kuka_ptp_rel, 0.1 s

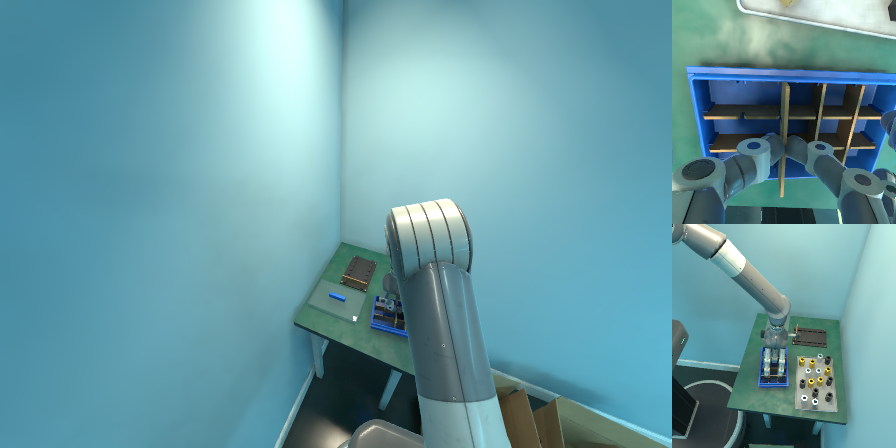R joints -36 38 -24 108 0 52 79, 539 118 871, -9 -11 -99, 6 -99 11, 0, tips 0 -12 175, 30 95 176, 0 9 177, -30 100 175. Torso joints 755. Base. Camera 22 184 1637, 75 25 -62, 32 -95 0

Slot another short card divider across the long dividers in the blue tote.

PTP_REL {A1 -0.64, A2 -0.50, A3 -0.30, A4 1.40, A5 0.64, A6 -2.48, A7 1.03}
